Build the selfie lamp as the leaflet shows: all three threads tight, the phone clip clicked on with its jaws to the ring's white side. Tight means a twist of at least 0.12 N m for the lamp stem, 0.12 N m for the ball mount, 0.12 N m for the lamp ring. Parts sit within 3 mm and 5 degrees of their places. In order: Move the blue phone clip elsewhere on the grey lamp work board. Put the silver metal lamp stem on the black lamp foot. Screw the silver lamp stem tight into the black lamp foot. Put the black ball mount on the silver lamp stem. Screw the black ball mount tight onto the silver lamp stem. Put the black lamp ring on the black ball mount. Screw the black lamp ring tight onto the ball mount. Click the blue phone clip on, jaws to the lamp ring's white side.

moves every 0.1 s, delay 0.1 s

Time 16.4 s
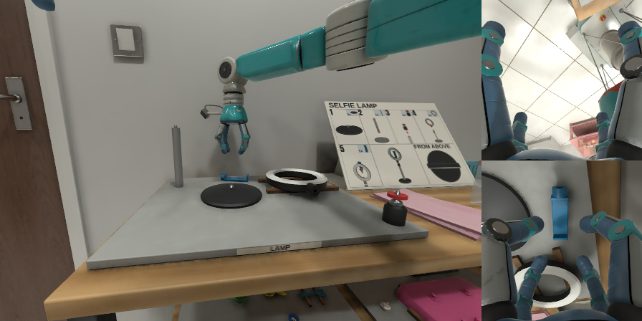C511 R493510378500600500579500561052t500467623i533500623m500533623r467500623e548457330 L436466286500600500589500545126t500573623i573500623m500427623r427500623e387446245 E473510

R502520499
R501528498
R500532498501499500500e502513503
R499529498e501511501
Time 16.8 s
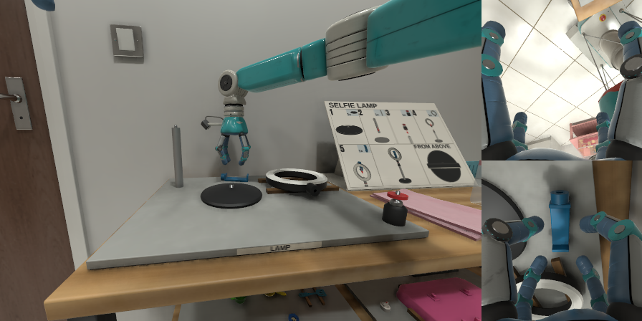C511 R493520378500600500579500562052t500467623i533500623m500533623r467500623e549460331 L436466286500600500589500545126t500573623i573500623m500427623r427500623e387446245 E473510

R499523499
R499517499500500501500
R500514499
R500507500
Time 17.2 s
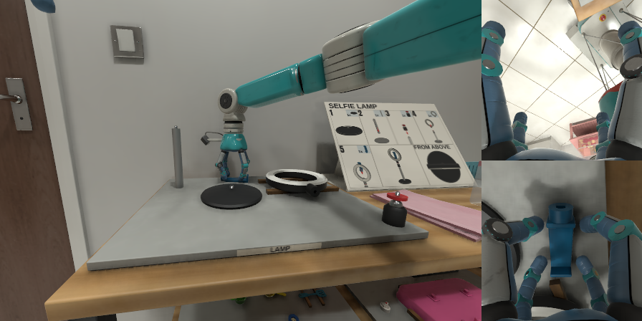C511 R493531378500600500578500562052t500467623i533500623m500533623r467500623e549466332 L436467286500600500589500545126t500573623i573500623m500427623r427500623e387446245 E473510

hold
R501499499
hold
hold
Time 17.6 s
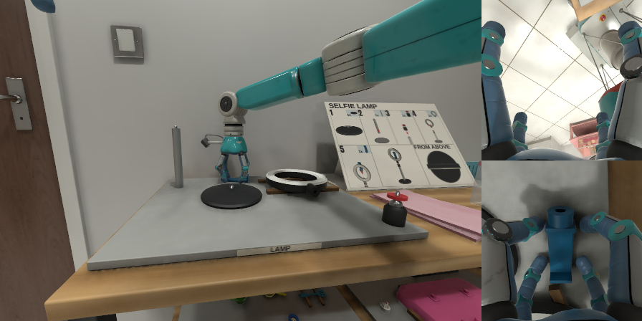C511 R493532378500600500578500562052t500467623i533500623m500533623r467500623e549467332 L436467286500600500589500545126t500573623i573500623m500427623r427500623e387446245 E473510

Rt500504500i496500500m500496500r504500500
Rt500505500i495500500m500495500r505500500
Rt500505500i495500500m500495500
Rt500505500i495500500m500495500r505500500
Rt500505500i495500500m500495500r505500500
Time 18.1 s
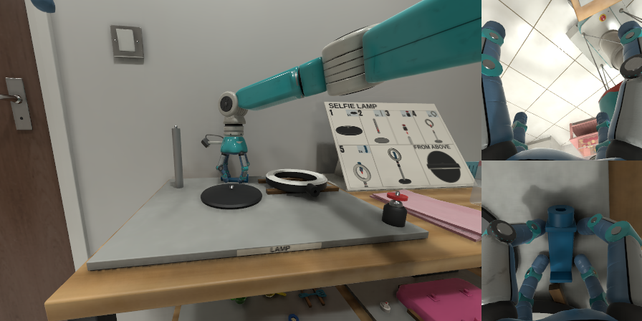C511 R493532378500600500578500562044t500472623i529500623m500529623r470500623e549467332 L436467286500600500589500545126t500573623i573500623m500427623r427500623e387446245 E473510

Rt500505500i495500500m500495500r505500500
Rt500499500i500500499m500495500r506500500
Rm500499500r503500500
R500499500t500505498i493500498m500494498r506500498
Rt500508498i491500498m500493497r508500497
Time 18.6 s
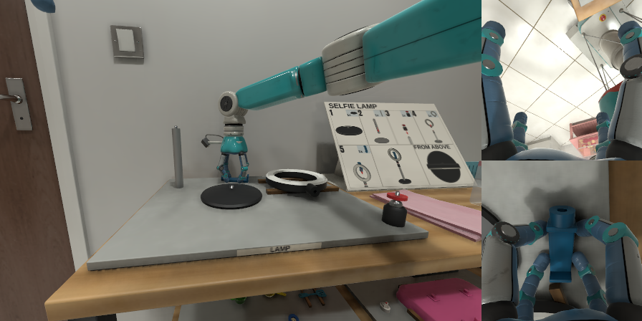C511 R493532378500600500578500562038t500474624i527500623m500525624r472500624e549467332 L436467286500600500589500545126t500573623i573500623m500427623r427500623e387446245 E473510

hold
R500498499
hold
hold
R502485496500498500500
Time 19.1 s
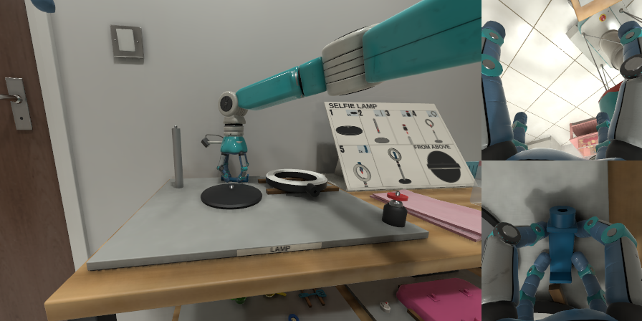C511 R493532378500600500578500562035t500475623i525500623m500524623r474500623e549467332 L436467286500600500589500545126t500573623i573500623m500427623r427500623e387446245 E473510

R505472491500495500500
R510470481500487500500
R515476472500480500500
R516481469500476500500
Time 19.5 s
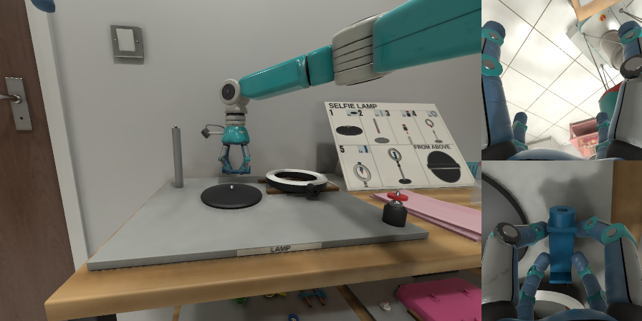C511 R495523374500600501572500569035t500475623i525500623m500524623r474500623e554461332 L436467286500600500589500545126t500573623i573500623m500427623r427500623e387446245 E473510

R515484470500475500500
R513486471500475499500e523488496
R512487472499475499500e521488495
R513490473499475500500e519492496
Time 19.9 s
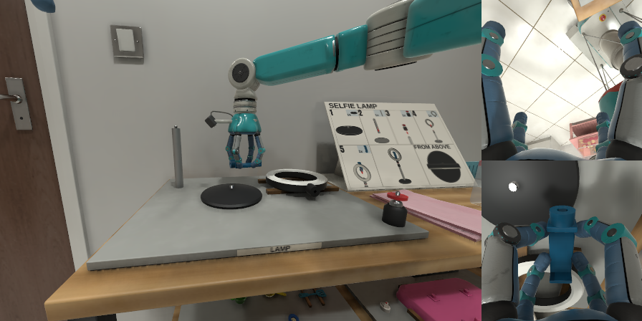C511 R501517362499600501547499588035t500475623i525500623m500524623r474500623e567455331 L436467286500600500589500545126t500573623i573500623m500427623r427500623e387446245 E473510

R514491474500474500500
R514495475500474500500
R512497474499475500500
R513500473499475499500
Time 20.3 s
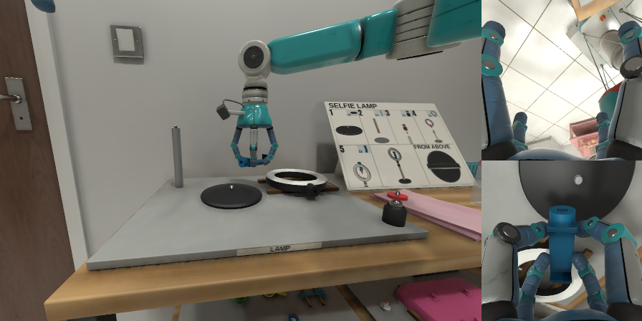C511 R507514350499600501505499600035t500475623i525500623m500524623r474500623e576452329 L436467286500600500589500545126t500573623i573500623m500427623r427500623e387446245 E473510

R514501473500475499500
R514503474500475500500
R514505474499475500500
R514507474499475500500e513499495
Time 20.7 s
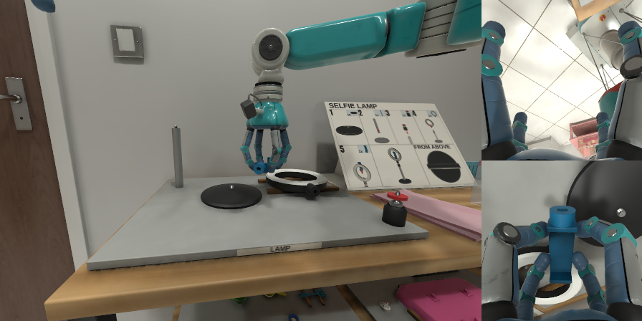C511 R512515339500600501468499595035t500475623i525500623m500524623r474500623e584453327 L436467286500600500589500545126t500573623i573500623m500427623r427500623e387446245 E473510

R514508473500475500500i493499498m501494498r506499498
R514510469500475500500
R514514467500475500500
R512518471500480500500
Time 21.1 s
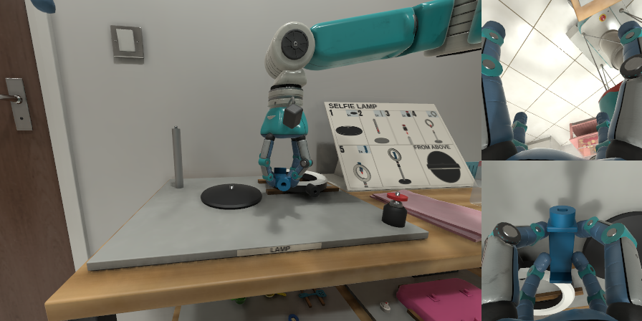C511 R518518329500600500439499579035t500475623i525500623m500524623r474500623e590453325 L436467286500600500589500545126t500573623i573500623m500427623r427500623e387446245 E473510

R510521477499485500500
R507521486499492499500i493499498m501494498r506499498
R504518495i493499498m501494498r506499498
R501510499500500500500i493499498m501494498r506499498
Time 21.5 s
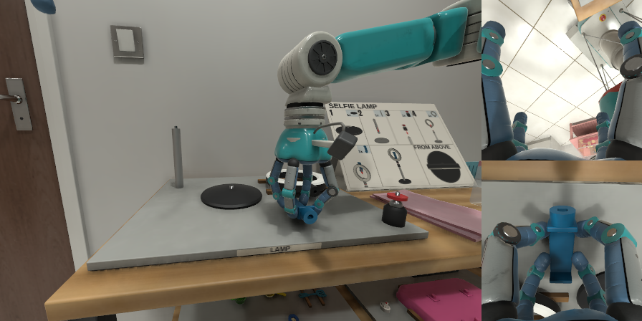C511 R523528317500600500419500559035t500475623i525500623m500524623r474500623e592457325 L436467286500600500589500545126t500573623i573500623m500427623r427500623e387446245 E473510

Ri493499498m501494498r506499498
Ri493499498m501494498r505499499
Ri493499498m501494498r505499499
Ri493499498m501494498r505499498
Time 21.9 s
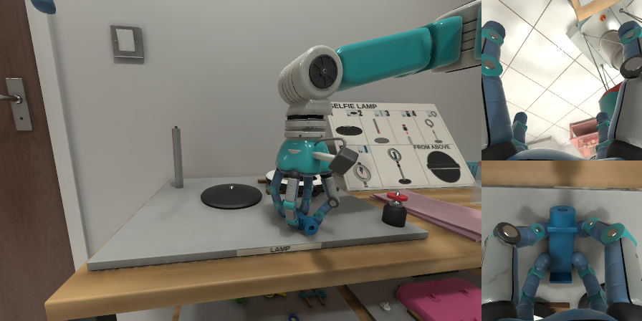C511 R523531317500600500419500559035t500475623i525500623m500524623r474500623e592458325 L436467286500600500589500545126t500573623i573500623m500427623r427500623e387446245 E473510

Ri493499498m501494498r506499498
R501497499i493499498m501494498r506499498
R501496499i493499498m501494498r505499499
Ri493499498m501494498r505499499
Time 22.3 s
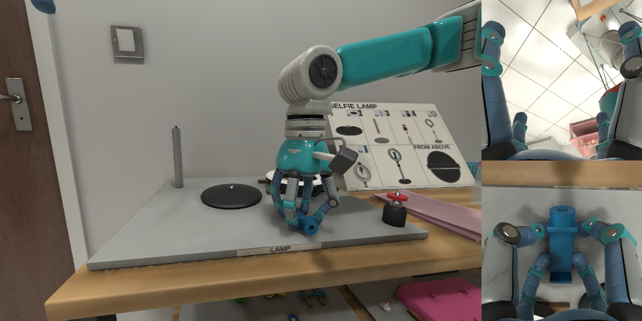C511 R523531317500600500419500559035t500475623i525500623m500524623r474500623e592458325 L436467286500600500589500545126t500573623i573500623m500427623r427500623e387446245 E473510

Ri493499498m501494498r505499498
Ri493499498m501494498r506499498
Ri493499498m501494498r506499498
Ri493498498m501494498r505498499
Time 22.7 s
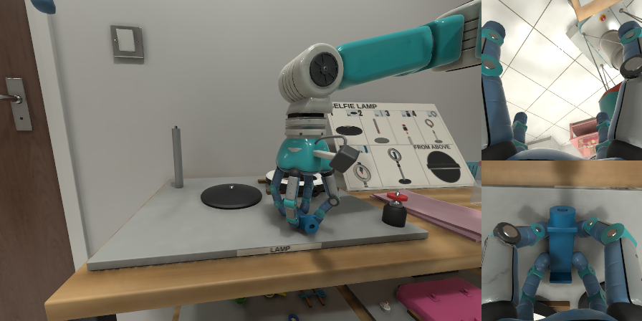C511 R523531317500600500419500559035t500475623i525500623m500524623r474500623e592458325 L436467286500600500589500545126t500573623i573500623m500427623r427500623e387446245 E473510

R500499500i493498497m501494498r505498498
R500500500i493498497m501494498r505498498
R500501499i493498497m501494498r505498498
Ri493498498m501494498r505498499
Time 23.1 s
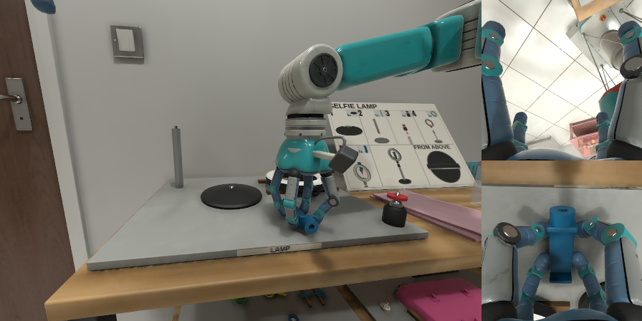C511 R523531317500600500419500559035t500475623i525500623m500524623r474500623e592458325 L436467286500600500589500545126t500573623i573500623m500427623r427500623e387446245 E473510

R500499499i493498498m501495498r505498499
Ri493498498m501495498r505498499
Ri493498498m501495498r505498498
Ri493498498m501494498r505498498
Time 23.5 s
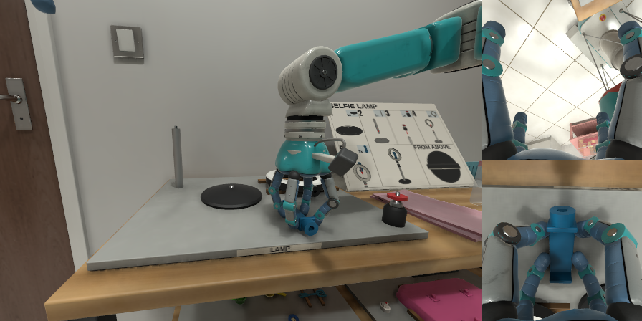C511 R523532317500600500419500559035t500475623i525500623m500524623r474500623e592459325 L436467286500600500589500545126t500573623i573500623m500427623r427500623e387446245 E473510

Ri493498498m501494498r505498498
R501499499i493498498m502494499r505498499
Ri493498498m502495499r505498499
Ri493498498m502495498r505498499
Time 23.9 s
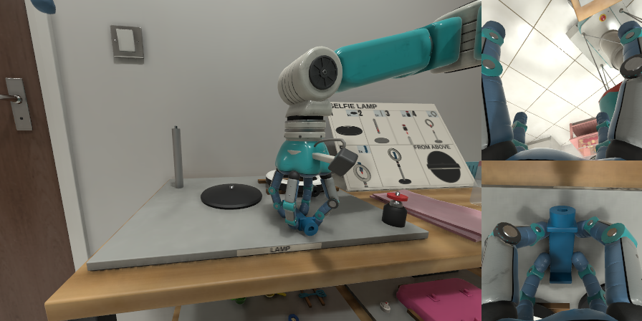C511 R523532317500600500419500559035t500475623i525500623m500524623r474500623e592459325 L436467286500600500589500545126t500573623i573500623m500427623r427500623e387446245 E473510

Ri493498498m502494498r505498499
Ri493498498m502494498r505498499
Ri493498498m502495498r505498498
Rt500503499i496499499m501497499r503499499
